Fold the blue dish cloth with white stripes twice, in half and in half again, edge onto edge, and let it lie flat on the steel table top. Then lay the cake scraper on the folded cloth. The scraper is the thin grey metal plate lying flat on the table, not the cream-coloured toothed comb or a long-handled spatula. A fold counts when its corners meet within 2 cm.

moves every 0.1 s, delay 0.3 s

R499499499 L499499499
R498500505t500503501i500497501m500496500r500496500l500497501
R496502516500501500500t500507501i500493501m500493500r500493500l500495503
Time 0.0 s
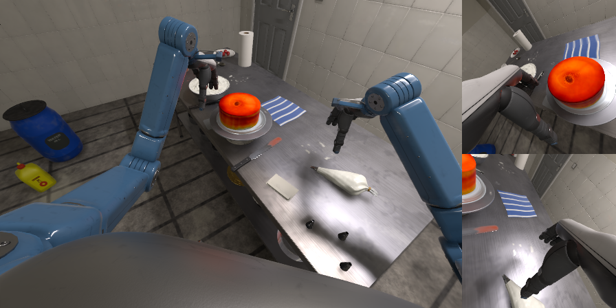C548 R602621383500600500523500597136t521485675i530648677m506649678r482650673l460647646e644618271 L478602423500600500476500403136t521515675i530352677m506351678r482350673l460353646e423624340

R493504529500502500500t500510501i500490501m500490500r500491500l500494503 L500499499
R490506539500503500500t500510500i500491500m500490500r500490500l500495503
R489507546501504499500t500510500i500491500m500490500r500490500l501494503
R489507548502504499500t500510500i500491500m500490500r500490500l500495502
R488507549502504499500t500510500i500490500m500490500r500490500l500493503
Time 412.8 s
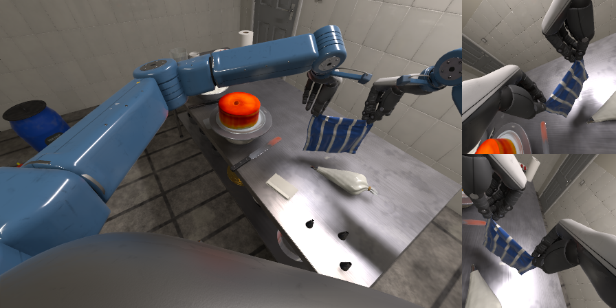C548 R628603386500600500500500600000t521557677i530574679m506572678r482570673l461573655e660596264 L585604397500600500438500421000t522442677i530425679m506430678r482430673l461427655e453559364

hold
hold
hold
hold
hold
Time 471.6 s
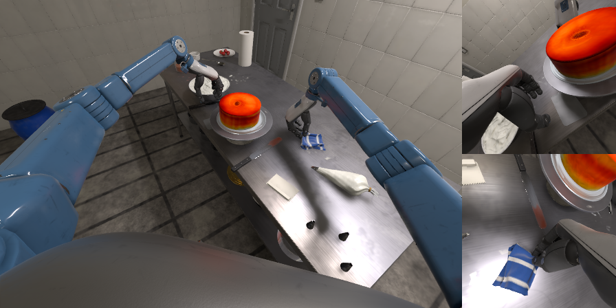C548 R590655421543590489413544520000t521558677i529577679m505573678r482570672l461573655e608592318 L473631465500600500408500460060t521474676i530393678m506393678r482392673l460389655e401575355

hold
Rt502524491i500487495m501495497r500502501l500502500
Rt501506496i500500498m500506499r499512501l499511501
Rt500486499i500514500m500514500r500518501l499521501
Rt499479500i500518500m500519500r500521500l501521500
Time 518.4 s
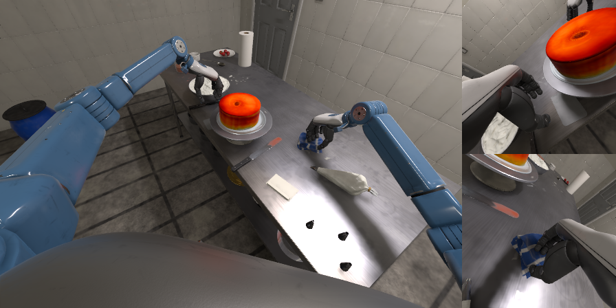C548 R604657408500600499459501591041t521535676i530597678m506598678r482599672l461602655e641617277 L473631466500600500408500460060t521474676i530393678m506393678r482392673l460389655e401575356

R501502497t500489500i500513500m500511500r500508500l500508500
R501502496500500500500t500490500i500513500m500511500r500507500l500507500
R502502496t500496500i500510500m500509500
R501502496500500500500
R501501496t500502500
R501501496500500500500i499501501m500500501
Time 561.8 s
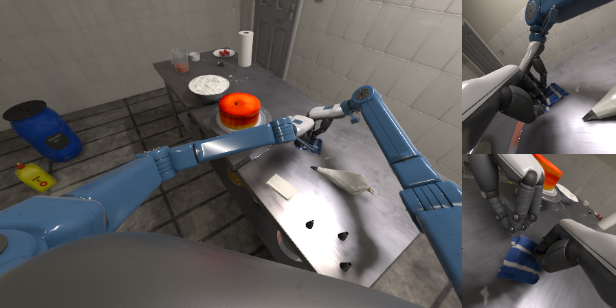C548 R600656418492600495417496556000t517570672i530570678m505574678r482570673l461572655e628606298 L582647397530593520444534424000t520443674i531427678m505427678r482426673l461423655e437620344

Lt546444452i505395461m501379472r493393481l481434489
Lt510443446i500440464m503410458r496405465l487426474
Lt494461460i499477480m502437461r499444464l495449472
Lt492482482i499493492m501463479r501485488l498480485
Lt500499500i495506505m500476486l500493493
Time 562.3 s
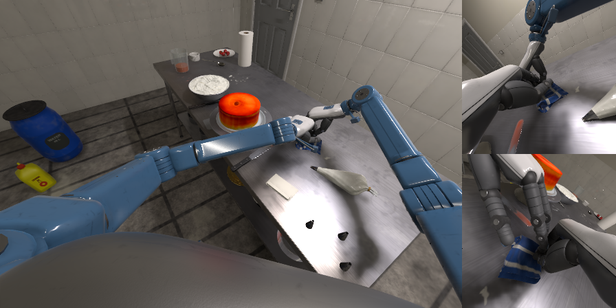C548 R600656418492600495417496556000t513570671i525570678m503576679r482570673l461572655e628606299 L582648397529594520444534424036t585392642i540323663m504346685r476352676l446384656e437620344

Lt502519513i487550532m499526501r501530520l501508506
Lt490540520i486595534m500586476r505600519l510553520
Lt471556513i493604516m503595440r509631468l522600495
Lt455561498i500567500m504564434r509595431l523592450
Lt466542490m502518461r504533438l506549444
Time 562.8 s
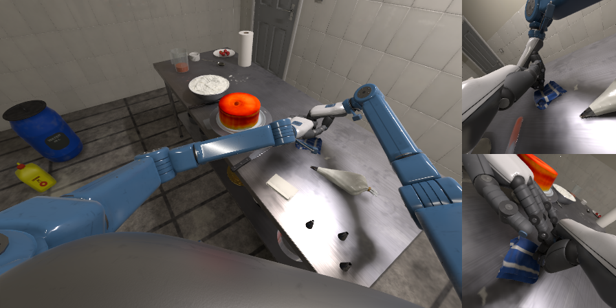C548 R600655419489599493418495557000t514570671i526570678m503576679r482570673l461572655e627605300 L582648396529594520445533423007t580360612i531323663m505341680r476310653l441336630e437620344

Lt482518493i500506499l507509468
Lt495505497i500503499m500501492r500500492l505500492
Lt497503498m500501497r500499496l502499494
Li501505498m500500495l501498495
Lr500500499
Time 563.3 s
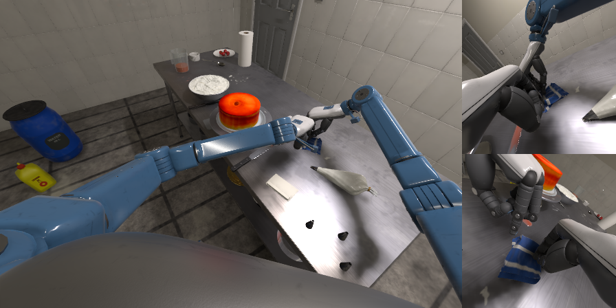C548 R600656418492600495417496556000t514570671i526570678m503576679r482570673l461572655e628606298 L582647397530593520444534424000t533434616i524425679m508438612r486444597l467447591e437620344

Li500499500
R498501499 Li499498501
R498502499
R499503499
hold
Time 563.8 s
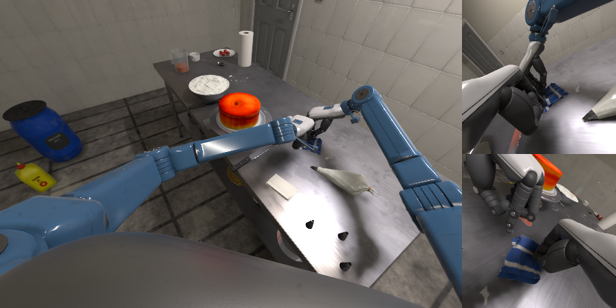C548 R600656418492600495417496556000t514570671i526570678m503576679r482570673l461572655e628606298 L583647397530593520444534424000t530438614i525435676m508438605r486443594l469445584e437620344

R499504499
hold
hold
R499504498 L502506503
L505514507
R499505499 L506518508
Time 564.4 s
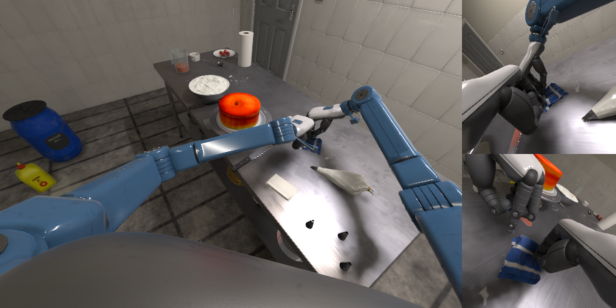C548 R600656418492600496417496556000t514570671i526570678m504576679r482570673l461572655e628607299 L583647397530593520444534424000t530437614i524432677m508438605r486443594l469445584e437620344

L504516507501500500500
L501513504
L500511502500500500500
L499506501
hold
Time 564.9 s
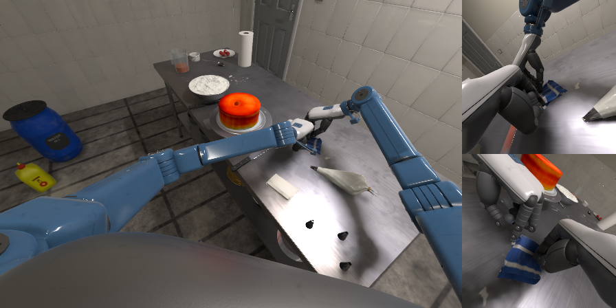C548 R600656418492600496417495556000t514570671i526570678m504576678r482570673l461572655e628607299 L585655401529594520444534425000t530437614i524432677m508438605r486443594l469445584e440622343

hold
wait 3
L499500500
L499501500
hold
L499501499
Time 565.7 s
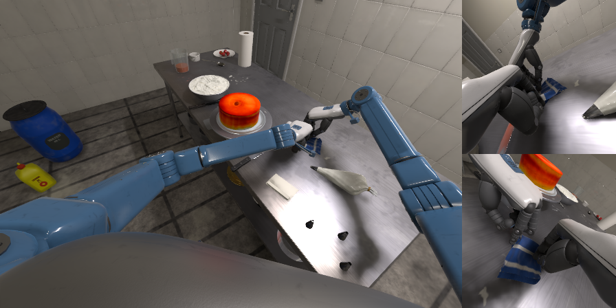C548 R600656418492600496417495556000t514570671i526570678m504576678r482570673l461572655e628607299 L585658401529594520444534424000t530437614i524432677m508438605r486443594l469445584e440623342

L499501499
hold
hold
hold
L501500499
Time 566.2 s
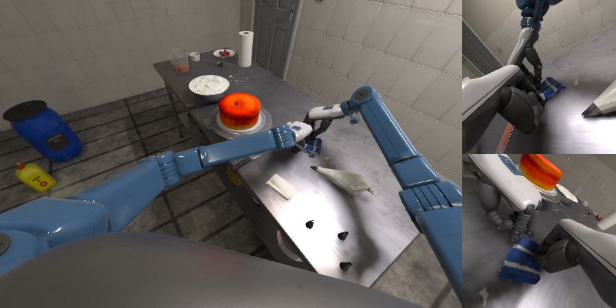C548 R600656418492600496417495556000t514570671i526570678m504576678r482570673l461572655e628607299 L585659401529594520444534424000t530437614i524432677m508438605r486443594l469445584e440623342

L502501497
L502501496
L502501496
L502501496
L502501496
L502501496
L503501497
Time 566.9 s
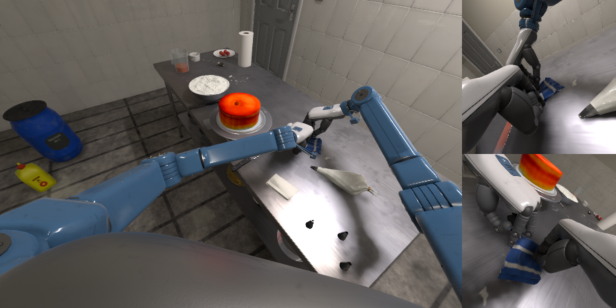C548 R600656418492600496417495556000t514570671i526570678m504576678r482570673l461572655e628607299 L586659400529594520444534424000t530437614i524432677m508438605r486443594l469445584e441624341

hold
L500501499
hold
hold
L500501499
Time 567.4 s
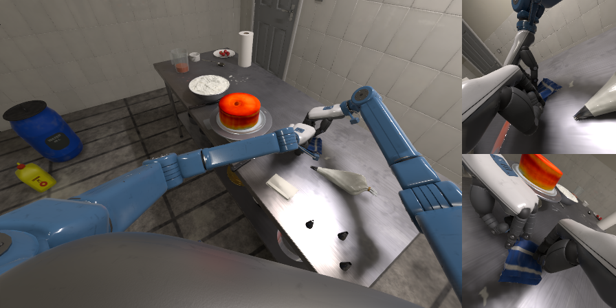C548 R600656419492600496417495556000t514570671i526570678m504576678r482570673l461572655e628607299 L588659399529594520444534424000t530437614i524432677m508438605r486443594l469445584e443625341

L501500498
L502500497
L503501496
L503501496
L503500496
L502500496
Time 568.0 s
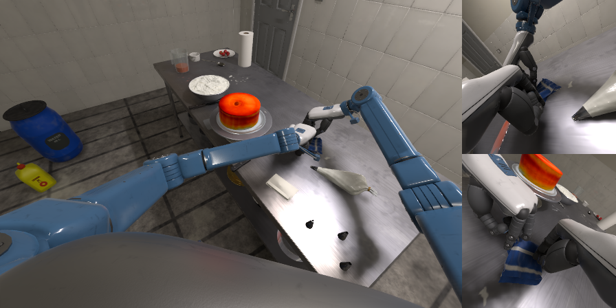C548 R600656418492600496417495556000t514570671i526570678m504576678r482570673l461572655e628607299 L589659398529594520444534424000t530437614i524432677m508438605r486443594l469445584e443625341

L502501496
L502501497
hold
hold
hold
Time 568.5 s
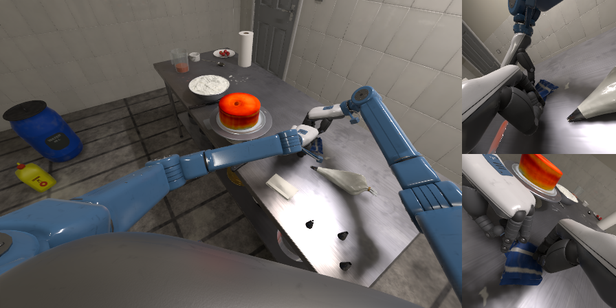C548 R600656418492600496417495556000t514570671i526570678m504576678r482570673l461572655e628607299 L591659396529593520444534424000t530437614i524432677m508438605r486443594l469445584e445625340

L498500499
L498501497i500500499
L499501496i500501499
L499501496i500502499
L499501495i501504499
L499501495i501505499
L499501496i501507498
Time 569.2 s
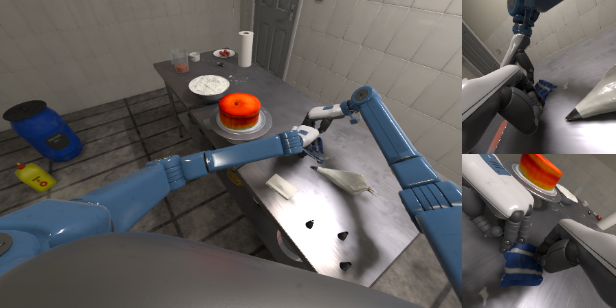C548 R600656418492600496417495556000t514570671i526570678m504576678r482570673l461572655e628607299 L591659395529593520444534424000t530437614i524431677m508438605r486443594l469445584e445626340

Li501507497
hold
hold
Li501507497
Li501506497
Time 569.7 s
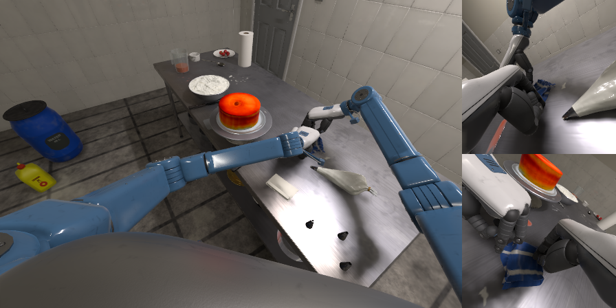C548 R600656418492600496417495556000t514570671i526570678m504576678r482570673l461572655e628607299 L591659393529593520444534424000t530437614i525434676m508438605r486443594l469445584e445627339

L499498500i501507497
L499496500i501508497
L500492500i500500501
L503488500i499493503
L508486500i499492503
L511486499i499497501
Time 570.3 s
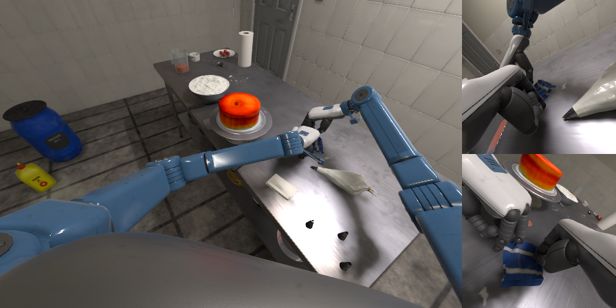C548 R600656418492600496417495556000t514570671i526570678m504576678r482570673l461572655e628607299 L591659393529594520444534424000t530437614i526441673m508438605r486443594l469445584e445626339

L511487498
L507492499i499498501
hold
hold
hold
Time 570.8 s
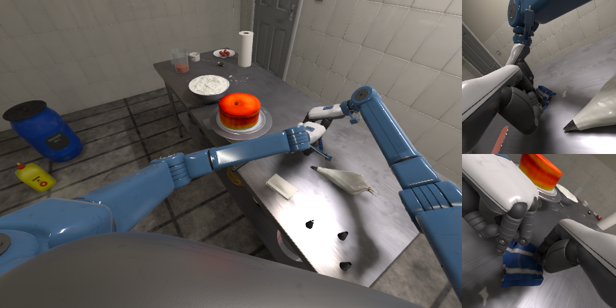C548 R599656418492600496417495556000t514570671i526570678m504576678r482570673l461572655e628607299 L595652393529594520444534424000t530438614i525434676m508438605r486443594l469445584e450624341

L499499499
hold
L500499499
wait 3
L501507503
L503514506
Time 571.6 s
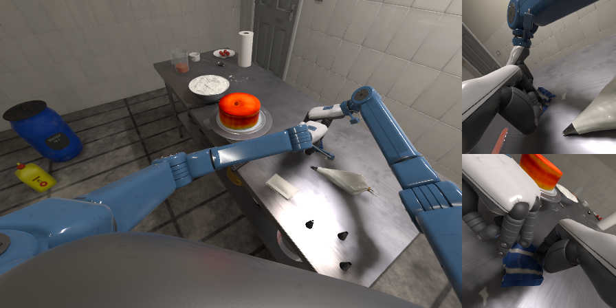C548 R599656418492600496417495556000t514570671i526570678m504576679r482570673l461572655e628607299 L596652393529594520444534424000t530437614i524432677m508438605r486443594l469445584e451624341

L503517506
L501512504e502501499
L499507502501500499500
L499501501
hold
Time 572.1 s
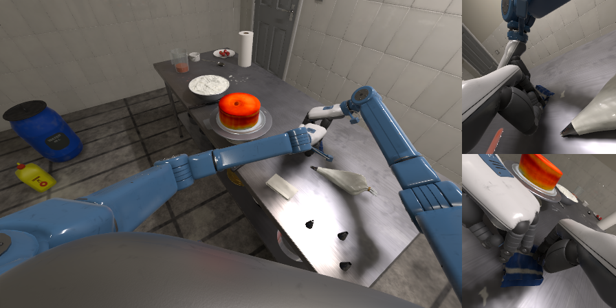C548 R599656418492600496417495556000t514570671i526570678m504576679r482570673l461572655e628607299 L597658395529594520444533424000t530437614i524432677m508438605r486443594l469445584e452625340

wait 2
L499500500
L499501500
hold
L499501499
Li500499500
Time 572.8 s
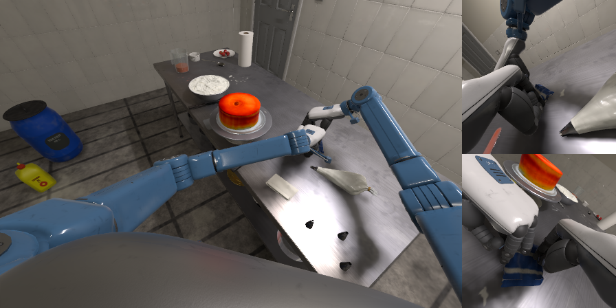C548 R599656418492600496417495556000t514570671i526570678m504576679r482570673l461572655e628607299 L598659396529593521444534425000t530437614i524432677m508438605r486443594l469445584e452625340

hold
L499501500
Li500502500
Li500503499
Li500501500
L500501499
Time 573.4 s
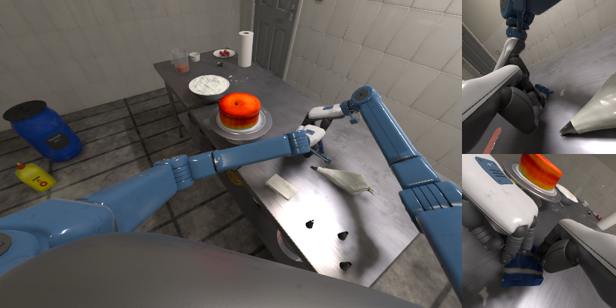C548 R600656419492600496417495556000t514570671i526570678m504576679r482570673l461572655e628607299 L598659396530593521444535425000t530437614i524432677m508438605r486443594l469445584e452625340

L502501498i500499500
L504501498
L504500498
L504500498
L504501497
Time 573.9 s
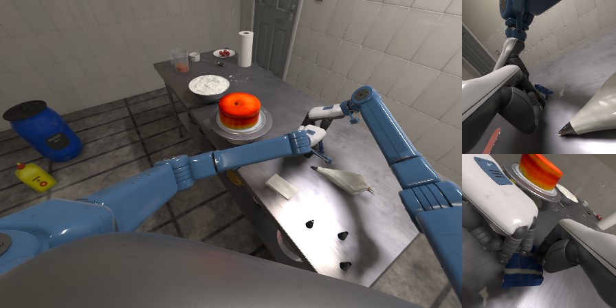C548 R600656419492600496417495556000t514570671i526570678m504576679r482570673l461572655e628607299 L598659395530593521444535425000t530437614i525434676m508438605r486443594l469445584e452625340

L505500497i499496501
L505500497
L504500498i499495501
hold
Li499494502
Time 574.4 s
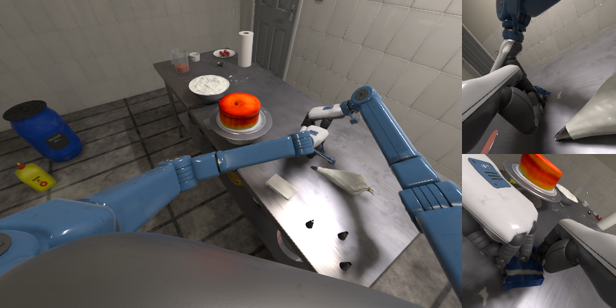C548 R600656419492600496417496556000t514570671i526570678m504576679r482570673l461572655e628607299 L601659395529593521444534425000t530438614i525435676m508438605r486443594l469445584e455625339

hold
Li499494502
hold
hold
Li500499500
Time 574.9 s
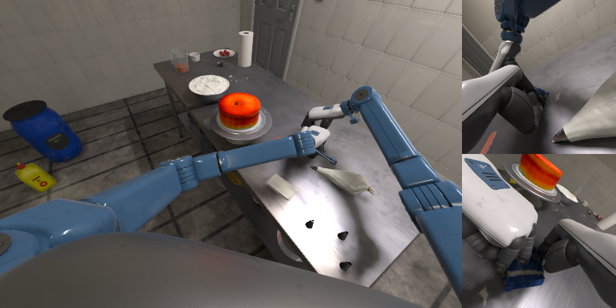C548 R600656419492600496417495556000t514570671i526570678m504576679r482570673l461572655e628607299 L602659394529593521444534425000t530437614i524431677m508438605r486443594l469445584e456625339

Li500501500
L500501500
L502501500i500502499
L504500500
L505500500i500502499
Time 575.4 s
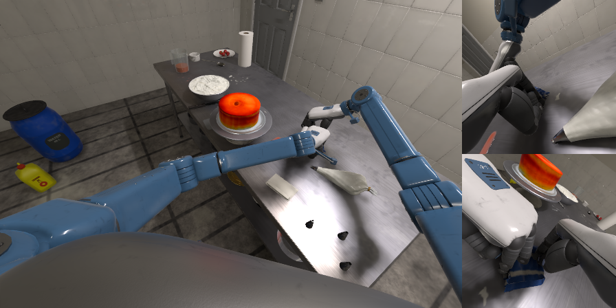C548 R599656419492600496417495556000t514570671i526570678m504576679r482570673l461572655e628607299 L602659394529593521444534425000t530437614i524428678m508438605r486443594l469445584e456625339

L506501500i499496501
L506500500
L506500500
L505500500i501507498
L504500500i502509497
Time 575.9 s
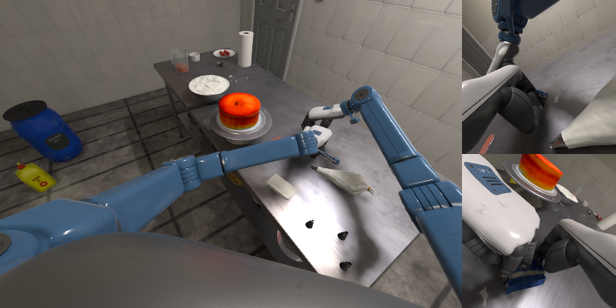C548 R600656419492600496417495556000t514570671i526570678m504576679r482570673l461572655e628607299 L605659395529593521444534425000t530437614i524429677m508438605r486443594l469445584e458625339

Li502510497
Li501507497
Li501506497
Li501506497
Li501507498
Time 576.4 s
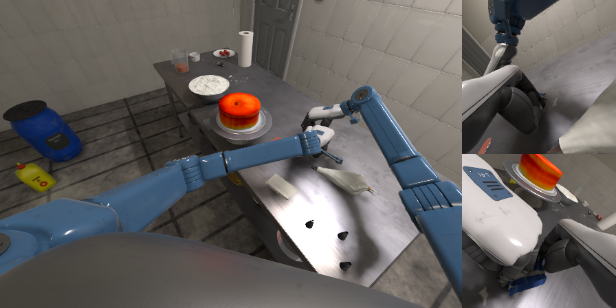C548 R599656419492600496417495556000t514570671i526570678m504576679r482570673l461572655e628607299 L607659395529593521444534425000t530437614i525435676m508438605r486443594l469445584e461624338

Li501507498
hold
L499497500i501506497
L499494500i501505497
L497490498i500501499
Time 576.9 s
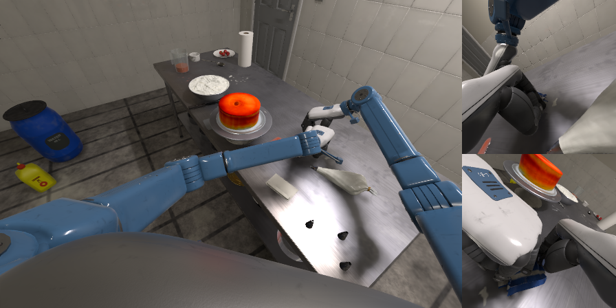C548 R599656419492600496417495556000t514570671i526570678m504576679r482570673l461572655e628607299 L607659395529593521444534425000t530438614i526440674m508438605r486443594l469445584e461625338

L492485496i499494503
L485483495i498492504
L478483494499500501500i499495502
L474484493i499495502
L473483493i499497501e477496507
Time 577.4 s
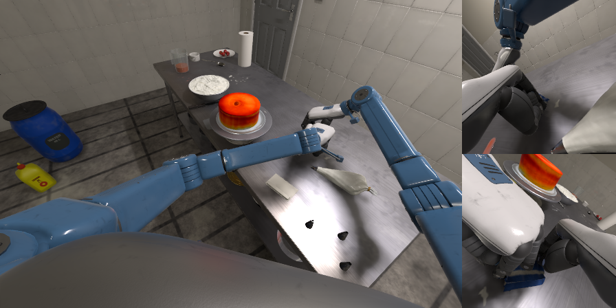C548 R599656418492600496417495556000t514570671i526570678m504576679r482570673l461572655e627607299 L605654394530593521444535425000t530438614i526438675m508438605r486443594l469445584e460624339

L475485492e478495506
L479487493
L485490495i500499500
L492495498
hold
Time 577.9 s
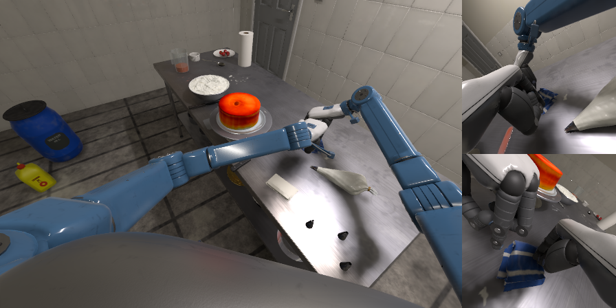C548 R600656418492600496417495556000t514570671i526570678m504576679r482570673l461572655e628607299 L592646390529593521444534424000t530437614i525433677m508438605r486443594l469445584e448623341

hold
hold
L498506506501504499500
L497513513501508499500
L495518518501510499500
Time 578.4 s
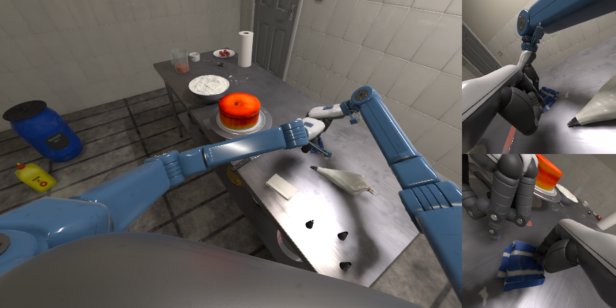C548 R600657418492600496417495556000t514570671i526570678m504576679r482570673l461572655e628607299 L589645390529594520444533424000t530438614i525435676m508438605r486443594l469445584e445623342

L496518519501511498500
L497515518500508498500
L499510516500505498500
L500505512
L500502510
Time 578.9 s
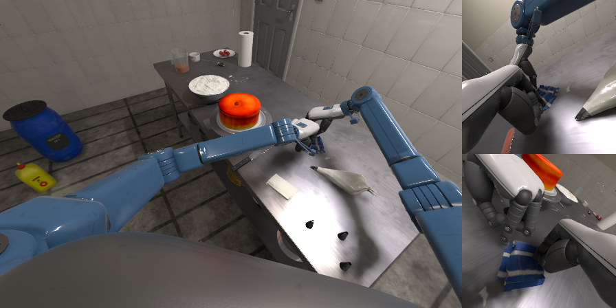C548 R600657418492600496417495556000t513570671i526570678m504576679r482570673l461572655e628607299 L589653397532593517433535434000t530438614i525435676m508438605r486443594l469445584e440621344

L501501509
L501503507
L500506503
L499507500e502500500
L499504499
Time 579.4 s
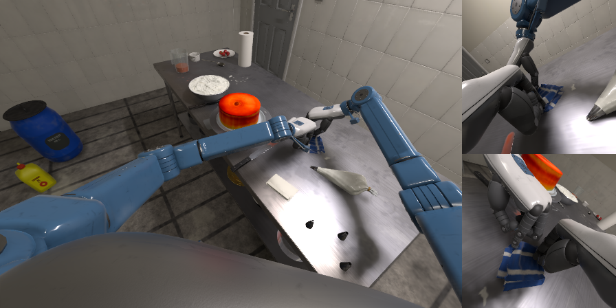C548 R600657418492600496417495556000t513570671i526570678m504576679r482570673l461572655e628607299 L590656403534593516432536436000t530438614i525435676m508438605r486443594l469445584e440619345

hold
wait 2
L499501499
L499502499
L499502499
L500502499
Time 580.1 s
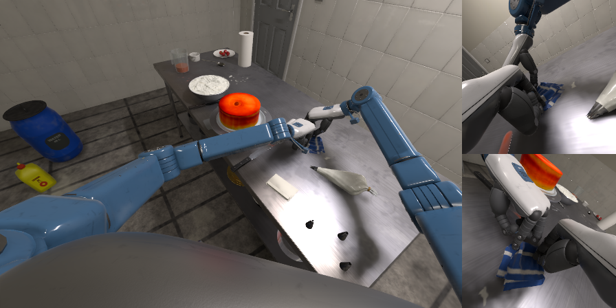C548 R600657418492600496417495556000t513570671i526570678m504576679r482570673l461572655e628607299 L590658404534593516432536436000t530438614i525435676m508438605r486443594l469445584e440619345

L500503499
L499502500i499496501
hold
hold
Li499495502
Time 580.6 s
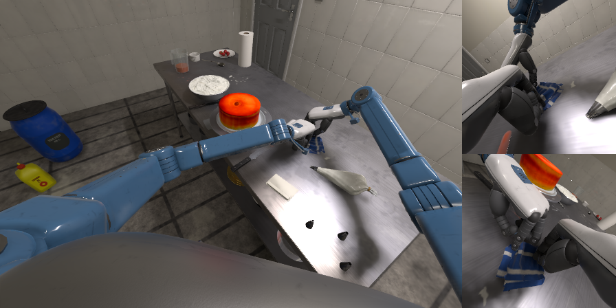C548 R600657419492600496417495556000t513570671i526570678m504576679r482570673l461572655e628607299 L590659404534593516432536436000t530438614i525435676m508438605r486443594l469445584e441620345

hold
Li499494502
L499502499
L499503499
hold
R499499499500500500500 L499502500i500499500
R502495500499500500500
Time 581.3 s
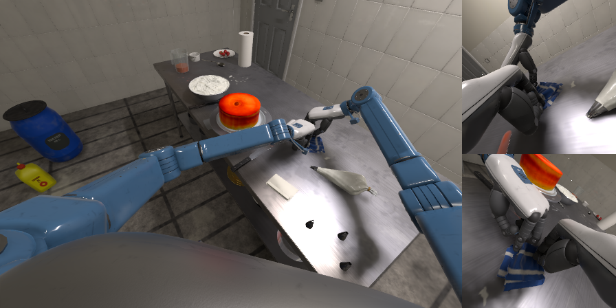C548 R600657419492600496417495556000t513570671i526570678m504576679r482570673l461572655e628607299 L590659404534593516432536436000t530437614i524430677m508438605r486443594l469445584e440620345

R507492500 Li499500500
R511486499500500502500 Li500501500
R515482495501501503500
R518483490503502506500
R520486486504502509500 Li500501500
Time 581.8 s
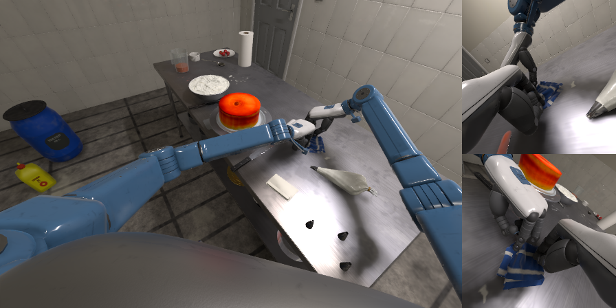C548 R601655418492600495417496556000t513570671i526570677m504577679r482570673l461572655e628606299 L590659404534593516432536436000t530437614i524430677m508438605r486443594l469445584e440620344

R520490482505502510500
R517492479505502510500t511522490i503484492m503487494r500504500l500504500 Li500502499
R512495475505503510500t510515493i503488494m502490495
R508498471506503510500t507508496i501493497m501492496
R504501471505502509500t504500499i499499500m500494498 Li500503499
